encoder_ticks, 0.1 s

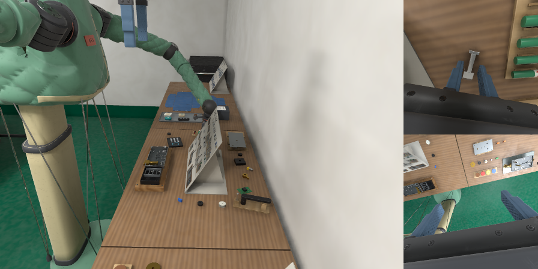R joints 51 102 -30 123 -71 104 -153, 470 -589 688, 0 0 -100, 0 -100 0, 110. L joints 61 50 -102 97 -116 60 32, 667 293 26, 0 0 -100, 42 91 0, 28. Torso joints 933. Base. Camera 604 -1183 745, 1 91 -42, 100 0 3
2630,3210,1711,3446,1238,3230,310,110,2746,2616,893,3157,733,2736,2406,28,933,0,0,2048

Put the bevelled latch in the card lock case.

2631,3210,1711,3447,1238,3230,310,110,2742,2611,891,3152,727,2735,2406,28,933,0,0,2048
